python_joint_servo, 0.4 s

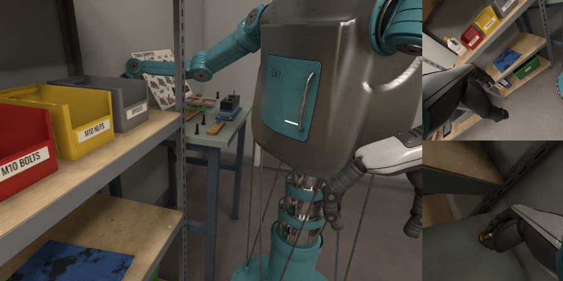R joints 32 51 1 53 56 -57 -21, 506 -634 878, 0 0 -100, 98 -20 0, 16, tips 15 31 124, 24 62 125, 6 61 125. L joints 115 119 -113 136 93 -58 -22, 289 378 1003, 0 0 -100, -80 60 0, 70, tips 15 -4 124, 21 -89 125, 4 -89 125. Torso joints 341. Base. Camera 585 536 1210, -39 -84 -37, -91 41 3
right.servo_j([0.563, 0.894, 0.020, 0.925, 0.972, -0.986, -0.361])
right.gripper.move(0.016)
right.move_thumb(0.015, 0.031, 0.124)
right.move_index(0.024, 0.062, 0.125)
right.move_middle(0.006, 0.061, 0.125)
left.servo_j([2.006, 2.081, -1.966, 2.380, 1.616, -1.009, -0.382])
left.gripper.move(0.070)
left.move_thumb(0.015, -0.004, 0.124)
left.move_index(0.021, -0.089, 0.125)
left.move_middle(0.004, -0.089, 0.125)
torso.move(0.341)
base.move(0.000, 0.000, 0.000)

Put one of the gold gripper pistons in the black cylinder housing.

right.gripper.move(0.005)
right.move_thumb(0.015, 0.036, 0.124)
right.move_index(0.024, 0.055, 0.125)
right.move_middle(0.006, 0.055, 0.125)
left.move_thumb(0.015, -0.005, 0.124)
left.move_middle(0.004, -0.090, 0.125)
